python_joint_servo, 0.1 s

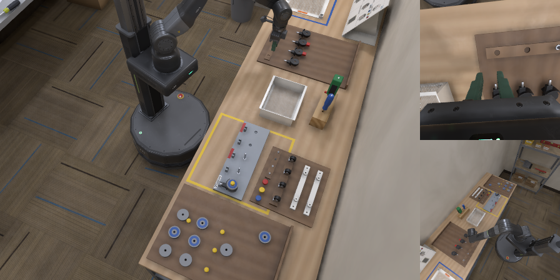R joints -54 49 73 0 57 39, 445 426 892, 0 0 -100, -27 96 0, 26. Torso joints 455. Base. Camera 1028 -820 2189, -32 39 -86, 77 64 0
arm.servo_j([-0.951, 0.861, 1.282, -0.002, 0.999, 0.676])
arm.gripper.move(0.026)
torso.move(0.455)
base.move(0.000, 0.000, 0.000)

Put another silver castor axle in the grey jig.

arm.servo_j([-1.026, 0.906, 1.195, 0.002, 1.039, 0.747])
